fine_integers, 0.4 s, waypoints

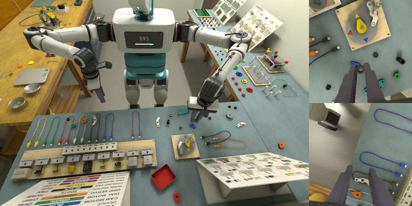R 382 -233 174, 0 1 -100, 96 26 0, 36. L 509 264 136, -1 1 -100, -16 -99 0, 17. Base. Camera 865 25 782, -59 4 -81, 3 100 2
38227,-23340,17388,-19030,-24918,-46,3580,50862,26377,13561,-31275,2482,198,1690,0,0,0

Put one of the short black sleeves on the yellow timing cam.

39747,-28387,13577,-25857,-17849,-29,3580,58419,23646,16494,-31207,2885,79,0,8,6,2
